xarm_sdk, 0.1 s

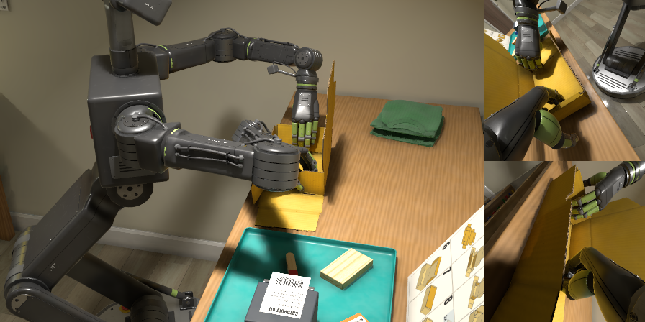R 441 -105 860, 41 -36 -84, 69 72 3, 0, tips 15 38 124, 22 49 124, 5 53 124, -12 56 121, -27 56 109. L 492 131 879, 5 19 -98, 32 93 20, 66, tips 16 -10 125, 21 -90 126, 4 -91 126, -12 -109 120, -28 -89 109. Base. Camera 67 -1422 1732, 14 85 -50, 98 -17 -2
right.set_servo_cartesian([441.1, -104.7, 860.1, 177.9, 33.2, 135.0])
right.set_gripper_position(0)
right.move_thumb(15.5, 37.9, 123.9)
right.move_index(21.5, 48.8, 124.5)
right.move_middle(4.6, 52.5, 124.2)
right.move_ring(-12.5, 55.7, 121.3)
right.move_little(-27.0, 55.7, 108.8)
left.set_servo_cartesian([491.7, 131.0, 879.0, 168.7, -0.6, 161.3])
left.set_gripper_position(581)
left.move_thumb(15.5, -9.6, 124.9)
left.move_index(21.1, -89.7, 125.8)
left.move_middle(3.8, -90.6, 125.5)
left.move_ring(-12.5, -108.7, 120.1)
left.move_little(-27.6, -88.9, 109.3)
base.move(0.0, 0.0, 0.0)

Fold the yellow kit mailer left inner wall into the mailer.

right.set_servo_cartesian([439.7, -106.9, 851.8, 178.5, 32.7, 135.1])
right.set_gripper_position(1)
right.move_thumb(19.4, 68.9, 108.9)
right.move_index(19.5, 34.0, 117.5)
right.move_middle(4.7, 46.5, 120.4)
right.move_ring(-12.5, 52.7, 120.3)
right.move_little(-27.0, 54.7, 108.8)
left.set_servo_cartesian([491.2, 129.1, 876.9, 170.2, -0.5, 161.3])
left.set_gripper_position(532)
left.move_thumb(15.5, -12.6, 124.8)
left.move_index(21.1, -85.7, 125.8)
left.move_middle(3.8, -86.6, 125.5)
left.move_ring(-12.5, -109.7, 120.1)
left.move_little(-27.6, -85.9, 109.3)
